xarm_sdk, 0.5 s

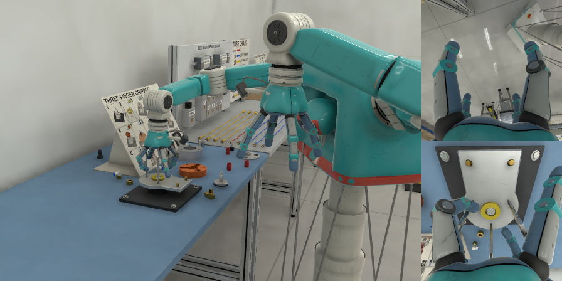R 535 -189 85, 0 1 -100, 97 25 1, 56, tips 0 -35 114, 98 0 106, 0 34 114, -95 0 109. L 339 366 305, 0 0 -100, 0 -100 0, 126, tips 0 73 123, 73 0 123, 0 -73 123, -73 0 123. Base. Camera 597 1111 536, -16 -95 -26, -99 16 3
right.set_servo_cartesian([535.0, -189.2, 85.0, 179.7, -0.3, 104.2])
right.set_gripper_position(378)
right.move_thumb(0.0, -35.2, 114.1)
right.move_index(98.4, 0.0, 106.4)
right.move_middle(0.0, 34.3, 114.1)
right.move_ring(-95.4, 0.0, 109.1)
left.set_servo_cartesian([338.6, 365.8, 305.0, 180.0, 0.1, 0.0])
left.set_gripper_position(850)
left.move_thumb(0.0, 72.7, 123.1)
left.move_index(72.8, 0.0, 123.1)
left.move_middle(0.0, -72.8, 123.1)
left.move_ring(-72.8, 0.0, 123.1)
base.move(0.0, 0.0, 0.0)

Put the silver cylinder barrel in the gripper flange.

right.set_servo_cartesian([535.6, -190.1, 151.8, 179.9, -0.3, 104.3])
right.set_gripper_position(362)
right.move_thumb(0.0, -34.0, 113.9)
right.move_index(97.9, 0.0, 106.9)
right.move_middle(0.0, 33.9, 113.6)
right.move_ring(-96.4, 0.0, 108.1)
left.set_servo_cartesian([338.5, 365.8, 304.6, 180.0, 0.1, 0.0])
base.move(-0.1, 0.0, 0.0)
